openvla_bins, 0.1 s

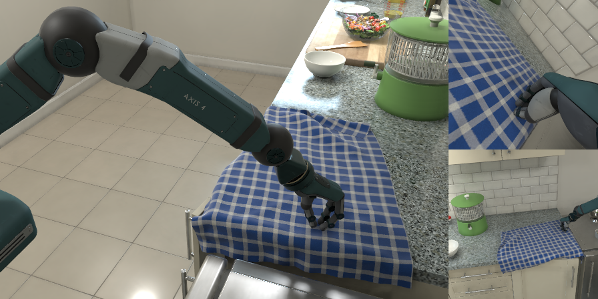R 195 150 862, 0 84 55, 100 -5 7, 2, tips 15 38 124, 21 56 126, 4 55 125. Camera 1523, 1 -84 -55

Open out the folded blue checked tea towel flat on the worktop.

128 129 129 128 128 128 8 128 128 128 128 128 127 128 128 128
